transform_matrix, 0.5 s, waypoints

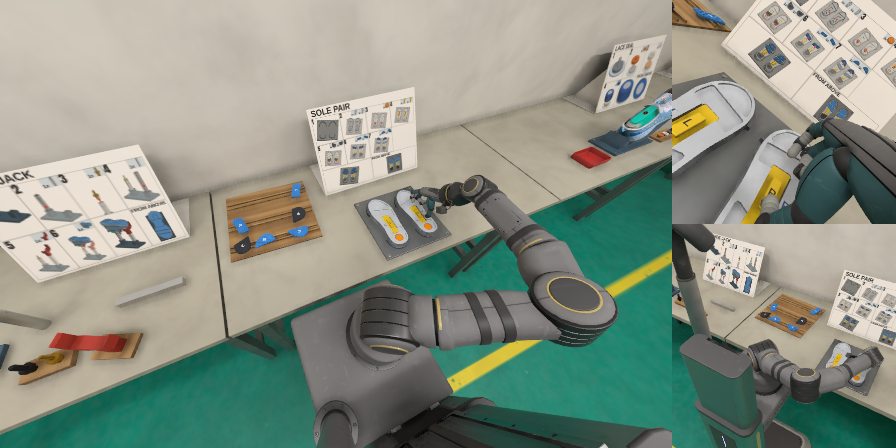R 347 -314 52, 4 17 -98, 100 2 4, 29, tips 13 11 91, 13 68 92, 6 36 62. Base. Head -23 54. Camera 6 129 643, 54 -22 -81, -39 -92 0
matrix: -0.025 0.999 0.040 0.347 0.986 0.018 0.169 -0.314 0.168 0.044 -0.985 0.052; gripper: 0.029; thumb: 0.013 0.011 0.091; index: 0.013 0.068 0.092; middle: 0.006 0.036 0.062
base: 0.000 0.000 0.000
head: -0.398 0.951

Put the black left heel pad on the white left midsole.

matrix: -0.194 0.981 0.004 0.386 0.980 0.194 0.044 -0.112 0.043 0.012 -0.999 0.065; thumb: 0.013 0.010 0.091; index: 0.013 0.069 0.092
